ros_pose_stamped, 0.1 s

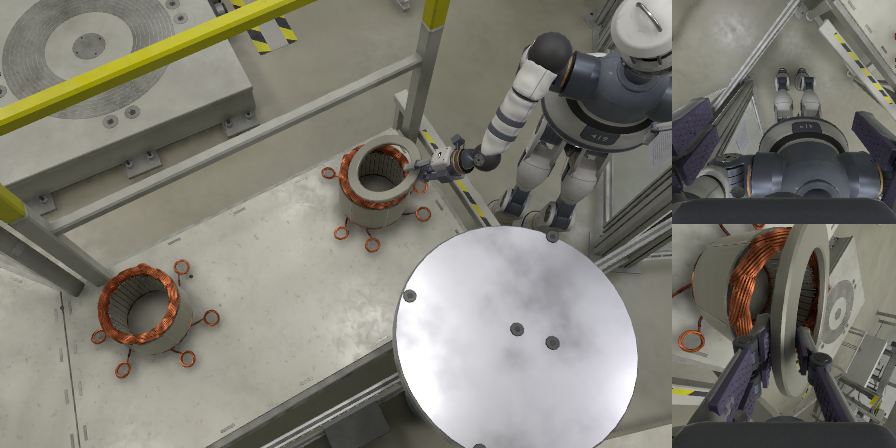R 335 -452 258, 0 -69 -72, 0 -72 69, 22. L 281 71 570, 0 0 -100, 0 -100 0, 120. Camera 1078 -409 1624, -36 -13 -92, -32 95 -1
right_pose: {position: {x: 0.3350, y: -0.4516, z: 0.2578}, orientation: {x: 0.927, y: 0.001, z: 0.000, w: 0.374}}
right_gripper: {position: 0.0215}
left_pose: {position: {x: 0.2810, y: 0.0714, z: 0.5699}, orientation: {x: 1.000, y: -0.001, z: 0.000, w: 0.000}}
left_gripper: {position: 0.1200}

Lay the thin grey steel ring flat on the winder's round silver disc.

right_pose: {position: {x: 0.3344, y: -0.4718, z: 0.2888}, orientation: {x: 0.939, y: -0.003, z: -0.003, w: 0.344}}
right_gripper: {position: 0.0000}
left_pose: {position: {x: 0.2806, y: 0.0711, z: 0.5701}, orientation: {x: 1.000, y: -0.001, z: 0.001, w: 0.000}}
